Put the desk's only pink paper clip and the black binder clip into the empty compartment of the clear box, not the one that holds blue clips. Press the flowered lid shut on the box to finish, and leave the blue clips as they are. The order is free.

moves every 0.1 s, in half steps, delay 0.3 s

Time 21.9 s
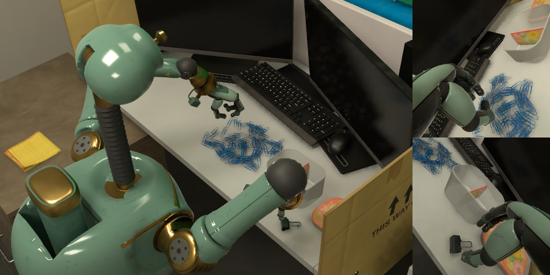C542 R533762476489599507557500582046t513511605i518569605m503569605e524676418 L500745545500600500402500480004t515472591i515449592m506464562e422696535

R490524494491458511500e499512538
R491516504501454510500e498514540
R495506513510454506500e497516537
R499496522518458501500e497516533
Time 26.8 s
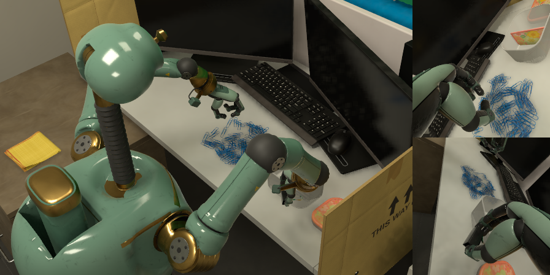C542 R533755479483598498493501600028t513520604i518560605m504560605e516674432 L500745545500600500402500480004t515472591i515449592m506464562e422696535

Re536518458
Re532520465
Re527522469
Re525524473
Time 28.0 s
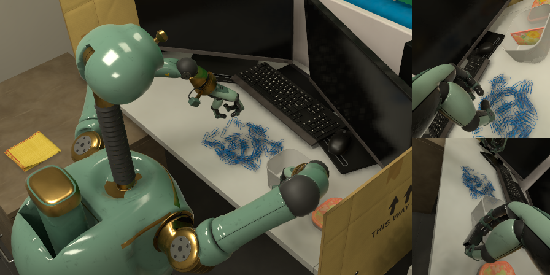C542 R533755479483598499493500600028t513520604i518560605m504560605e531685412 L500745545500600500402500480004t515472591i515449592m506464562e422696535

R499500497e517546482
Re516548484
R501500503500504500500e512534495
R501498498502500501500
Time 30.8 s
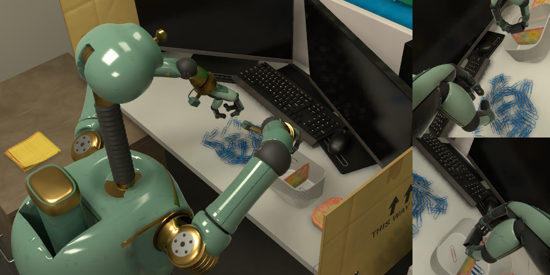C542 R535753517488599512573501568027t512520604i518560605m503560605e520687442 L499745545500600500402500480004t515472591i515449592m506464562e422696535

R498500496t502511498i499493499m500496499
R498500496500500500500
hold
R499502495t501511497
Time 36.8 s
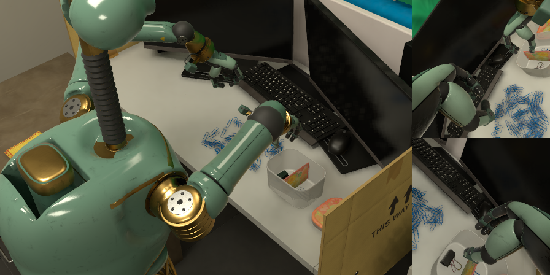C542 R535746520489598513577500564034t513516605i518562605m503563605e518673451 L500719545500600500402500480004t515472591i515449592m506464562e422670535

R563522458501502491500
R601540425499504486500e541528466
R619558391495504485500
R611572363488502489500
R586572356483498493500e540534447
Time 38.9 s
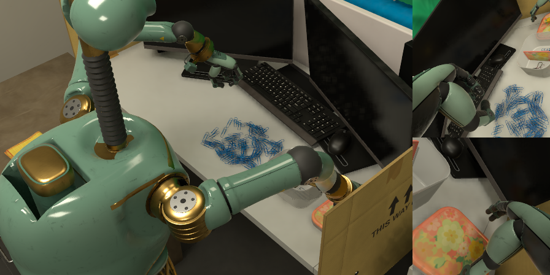C542 R570768479500600500577500564081t511474594i518606593m503604595e533683432 L500719545500600500402500480004t515472591i515449592m506464562e421670535

R497520494t501500499
R499540495
R500546496
R498542496
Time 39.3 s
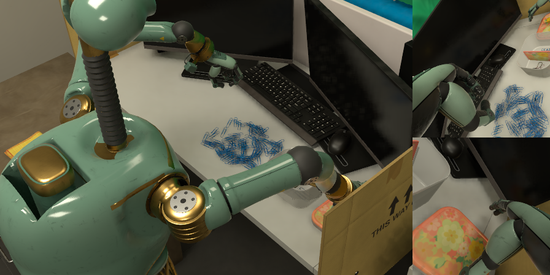C542 R570769479500600500577500564081t513469590i518610590m503610591e533684432 L500719545500600500402500480004t515472591i515449592m506464562e421670535

R498536496
R497530494
R494516494
hold
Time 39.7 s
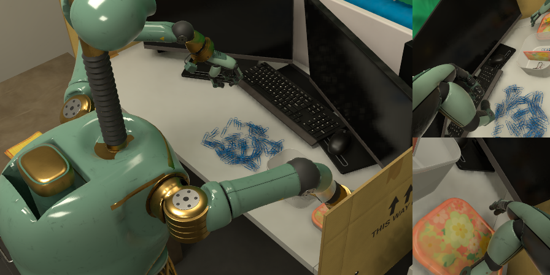C542 R570777479500600500577500564081t513469589i518610590m503610591e532692433 L500719545500600500402500480004t515472591i515449592m506464562e421670535

R496500495
hold
hold
hold
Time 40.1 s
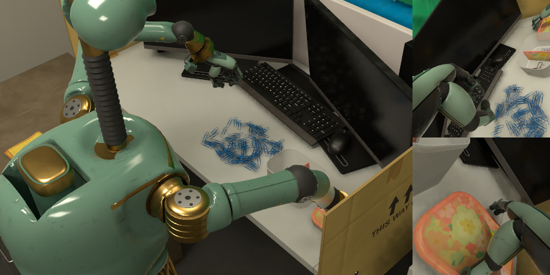C542 R570782479500600500577500564081t513469589i518610590m503610591e532696433 L500719545500600500402500480004t515472591i515449592m506464562e421670535

hold
Rt500499500
R494498494
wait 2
Rt500503502i500495504m500497503
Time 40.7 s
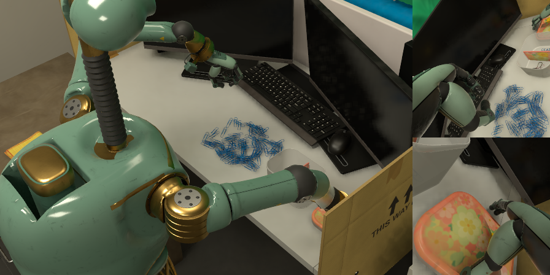C542 R570782479500600500577500564081t513469589i518610590m503610591e532696433 L500719545500600500402500480004t515472591i515449592m506464562e421670535

Rt500509508i500487509m500488509
Rt500512509
Rt500503504i500494504m500495504
Rt500495495i500500499m500498502
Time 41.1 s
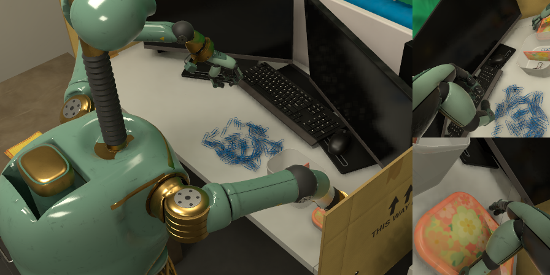C542 R570781479500600500577500564081t513469590i518608592m503609592e532696433 L500719545500600500402500480004t515472591i515449592m506464562e421670535

Rt500501499i500495502m500499500
Rt500503501m500498500
Rt500504502
hold
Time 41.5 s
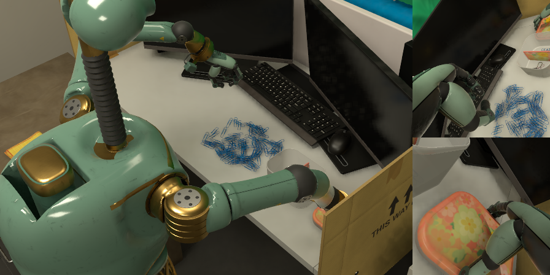C542 R570781479500600500577500564081t513471592i518601596m503601599e532696433 L500719545500600500402500480004t515472591i515449592m506464562e421670535

hold
hold
hold
Rm500499501
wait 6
Rt500501501i500498501
Rt500501500i500499500m500499500
Rt500499499i500501499m500501499
Rt501498498i500503498m500503498
Ri500504497m500505497
hold
Rt499500499
Ri500501499
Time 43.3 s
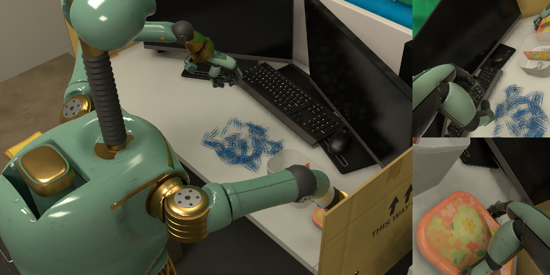C542 R570781479500600500577500564081t514471591i518602596m503602598e532696433 L500719545500600500402500480004t515472591i515449592m506464562e421670535

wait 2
R495500493
R492502491
R490502490
hold
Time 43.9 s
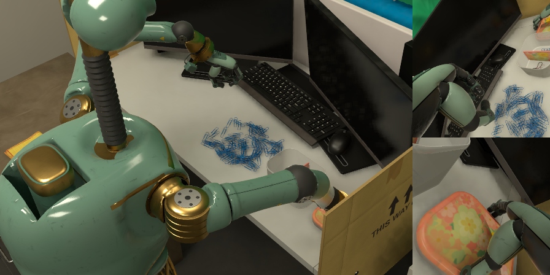C542 R570781479500600500577500564081t513470589i518604593m503605596e532696433 L500719545500600500402500480004t515472591i515449592m506464562e421670535

Rt500499500i500503498m500505496
Rt500500501
Ri500503498
Rt500505505i499494505m500490507
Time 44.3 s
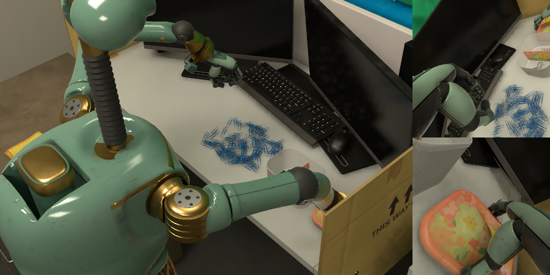C542 R569782478500600500577500564081t513470589i518604593m503605596e532696432 L500719545500600500402500480004t515472591i515449592m506464562e421670535

Rt500511509i499490508m500488509
Rt500511508i500490508m500489508
Rt500505504i500501499m500502498
Rt500501499i500500498m500502496
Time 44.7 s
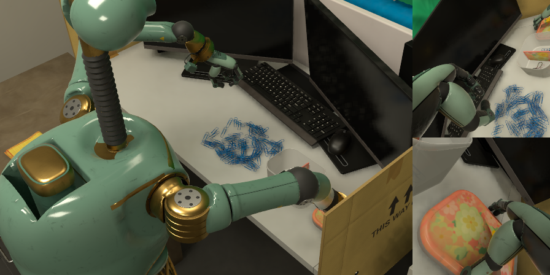C542 R569782478500600500577500564081t513472592i518605594m503605596e532696432 L500719545500600500402500480004t515472591i515449592m506464562e421670535

Rt500500499
Rt500504502i500494503m500495502
Rm500495503
hold
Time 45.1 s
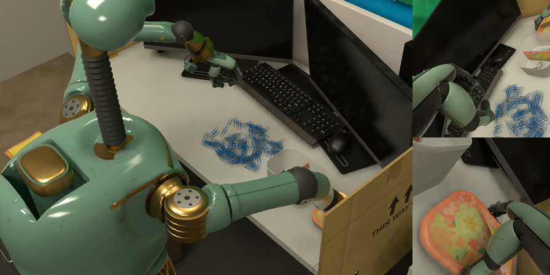C542 R569782478500600500577500564081t513474594i518604594m503604596e532696432 L500719545500600500402500480004t515472591i515449592m506464562e422670535

Rt499505503m500497502
Rt500506503i500495503
R497500494
R497498494t500507503i500494503m500497501
R497492494t499508504i500492504m500495502
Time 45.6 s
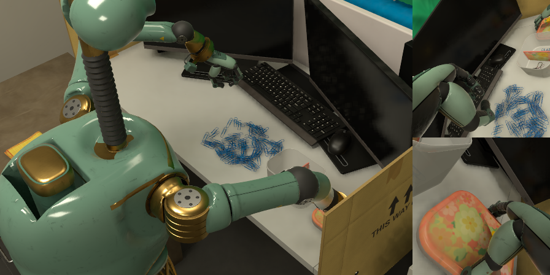C542 R569782478500600500577500564081t513476595i518602596m503602598e532696432 L500719545500600500402500480004t515472591i515449592m506464562e421670535

R496486495
R496480495t499508504i500490505m500494502
R495478493t500510505
R495482493
Rt501513506i499490504m500494502
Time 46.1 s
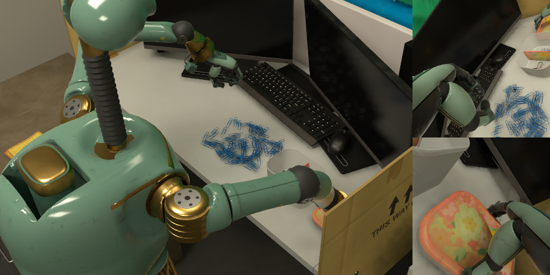C542 R569780478500600500577500564081t513477596i518601597m503601598e533693431 L500719545500600500402500480004t515472591i515449592m506464562e421670535

hold
Rt500514506i499488504
Rt500515507i499488505m500493502
hold
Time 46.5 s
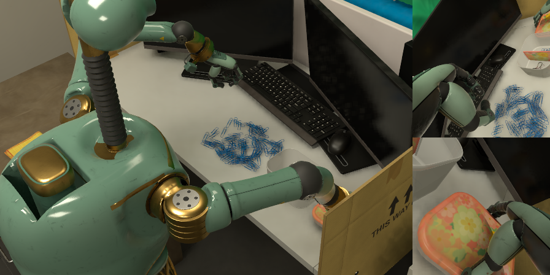C542 R569777478500600500577500564081t513477596i518601597m503601599e533691431 L500719545500600500402500480004t515472591i515449592m506464562e421670535

R496496495
R496482495
R496464495
R495442497
